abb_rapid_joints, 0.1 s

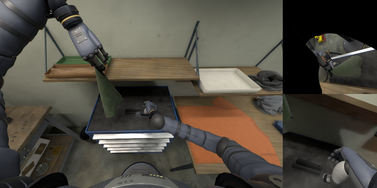R joints 29 29 -67 114 -11 -67 91, 495 -17 1059, 29 35 -89, 96 -14 26, 47, tips 15 16 125, 21 78 125, 4 78 125, -13 78 122, -27 80 110. L joints 100 44 -67 92 125 -106 -94, 472 176 1432, 36 -12 -92, 83 49 26, 0, tips 11 -42 125, 20 -50 125, 5 -52 126, -13 -47 122, -27 -49 109. Torso joints 936. Base. Head 0 49. Camera 128 0 1645, 66 0 -75, 0 -100 0
T_ROB_R: MoveAbsJ [28.9,29.4,-67.3,113.6,-11.0,-66.8,91.1], vmax, fine, tool0;
T_ROB_R: g_MoveTo 46.6;
T_ROB_R: Set_thumb [15.0,16.1,124.5];
T_ROB_R: Set_index [21.2,77.6,125.4];
T_ROB_R: Set_middle [3.8,77.9,125.1];
T_ROB_R: Set_ring [-12.9,78.0,122.2];
T_ROB_R: Set_little [-27.5,79.7,109.6];
T_ROB_L: MoveAbsJ [99.9,43.6,-66.6,92.1,124.7,-106.4,-94.3], vmax, fine, tool0;
T_ROB_L: g_MoveTo 0.0;
T_ROB_L: Set_thumb [11.1,-42.1,124.7];
T_ROB_L: Set_index [19.8,-49.5,125.3];
T_ROB_L: Set_middle [4.6,-52.5,126.1];
T_ROB_L: Set_ring [-12.5,-46.9,121.7];
T_ROB_L: Set_little [-27.1,-48.8,109.1];
Set_torso [935.7];
Set_base [0.0,0.0,0.0];
Set_head [0.1,48.6];

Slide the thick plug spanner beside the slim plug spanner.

T_ROB_R: MoveAbsJ [24.3,30.3,-65.8,115.9,-18.7,-62.9,97.5], vmax, fine, tool0;
T_ROB_R: g_MoveTo 46.2;
T_ROB_R: Set_thumb [15.1,16.2,124.6];
T_ROB_R: Set_index [21.2,77.8,125.4];
T_ROB_R: Set_ring [-12.9,78.0,122.1];
T_ROB_R: Set_little [-27.6,79.2,109.5];
T_ROB_L: MoveAbsJ [99.9,43.4,-66.6,92.1,124.7,-106.2,-94.1], vmax, fine, tool0;
T_ROB_L: Set_thumb [18.0,-68.0,113.7];
T_ROB_L: Set_index [19.4,-35.2,119.2];
T_ROB_L: Set_middle [4.2,-44.4,122.7];
T_ROB_L: Set_ring [-12.5,-46.8,121.7];
T_ROB_L: Set_little [-27.0,-48.8,109.1];
